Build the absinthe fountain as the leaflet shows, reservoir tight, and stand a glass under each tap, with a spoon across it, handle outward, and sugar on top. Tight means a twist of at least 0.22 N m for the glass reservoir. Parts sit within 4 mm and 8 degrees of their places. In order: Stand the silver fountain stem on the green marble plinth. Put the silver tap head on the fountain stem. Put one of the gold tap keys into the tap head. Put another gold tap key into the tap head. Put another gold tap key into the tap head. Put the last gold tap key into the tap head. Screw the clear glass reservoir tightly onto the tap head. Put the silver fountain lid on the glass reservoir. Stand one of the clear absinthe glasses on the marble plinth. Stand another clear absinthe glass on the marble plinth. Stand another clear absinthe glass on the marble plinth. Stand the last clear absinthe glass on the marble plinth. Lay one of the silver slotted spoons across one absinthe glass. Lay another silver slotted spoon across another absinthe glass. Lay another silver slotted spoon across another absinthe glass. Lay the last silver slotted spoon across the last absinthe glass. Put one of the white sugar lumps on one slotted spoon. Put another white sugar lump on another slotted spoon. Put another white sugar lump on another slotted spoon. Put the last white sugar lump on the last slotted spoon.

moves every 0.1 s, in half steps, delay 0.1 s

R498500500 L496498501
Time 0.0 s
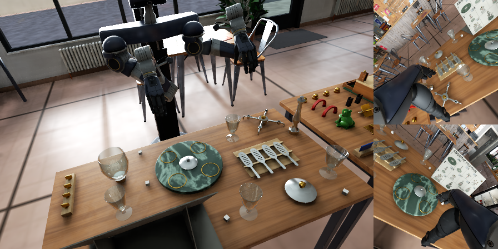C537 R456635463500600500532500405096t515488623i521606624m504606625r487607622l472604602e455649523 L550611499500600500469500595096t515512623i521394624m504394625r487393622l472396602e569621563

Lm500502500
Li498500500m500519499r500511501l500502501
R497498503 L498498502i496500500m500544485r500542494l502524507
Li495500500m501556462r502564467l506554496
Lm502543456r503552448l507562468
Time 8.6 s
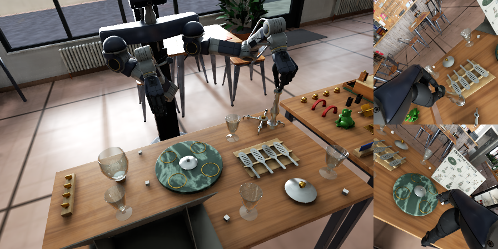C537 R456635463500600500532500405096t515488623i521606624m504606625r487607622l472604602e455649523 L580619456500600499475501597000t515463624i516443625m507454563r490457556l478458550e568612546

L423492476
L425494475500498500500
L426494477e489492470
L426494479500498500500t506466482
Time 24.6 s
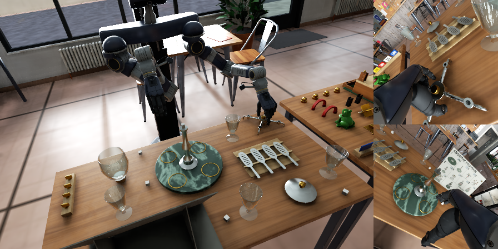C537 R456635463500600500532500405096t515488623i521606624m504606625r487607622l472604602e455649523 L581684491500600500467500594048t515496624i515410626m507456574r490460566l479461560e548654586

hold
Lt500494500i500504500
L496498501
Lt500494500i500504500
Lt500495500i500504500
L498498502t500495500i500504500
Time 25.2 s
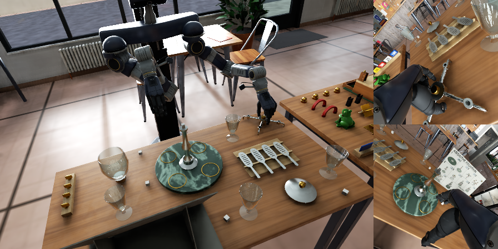C537 R456635463500600500532500405096t515488623i521606624m504606625r487607622l472604602e455649523 L581683491500600500467500594041t516491624i515414626m507456574r490460566l479461560e548654586

Li500504500
Lt500496500i500504500
Li500504500
Lt500497500i500505500
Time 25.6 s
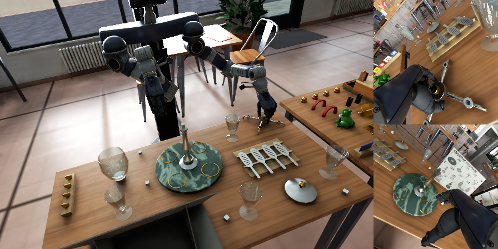C537 R456635463500600500532500405096t515488623i521606624m504606625r487607622l472604602e455649523 L581683491500600500467500594034t515486624i515419626m507456574r490460566l479461560e548654586

Lt500497500i500505500
Lt500496500i500505500
Lt500501500i500502500
Lt500487498i501514497m500500499r500500499l500500499
Lt502473494i503527493m500500497r500500497l500500497
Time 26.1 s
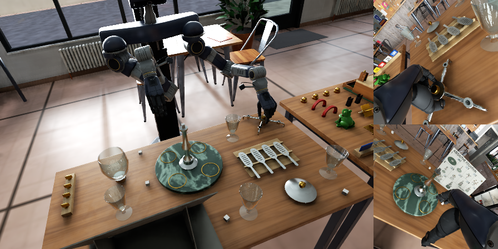C537 R456635463500600500532500405096t515488623i521606624m504606625r487607622l472604602e455649523 L581683491500600500467500594030t515484624i515424626m507456574r490460566l479461560e548654586

Lt503462488i505537487l501500497
Lm500500497r500500497
Lt504461487i506537486m500500497r500500497l501499497
Lt503462487m500500497
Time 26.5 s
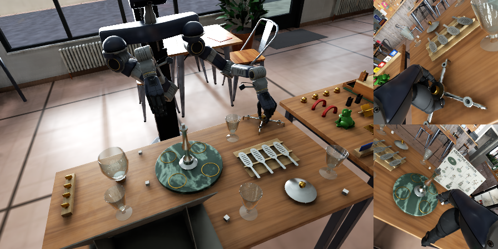C537 R456635463500600500532500405096t515488623i521606624m504606625r487607622l472604602e455649523 L581684491500600500467500594026t515482624i514426625m507456570r490460562l479461557e548654586

Lm500500497r500500497
Lm500500497r500500497l500500498
hold
Lm500500497r500499498l500500498
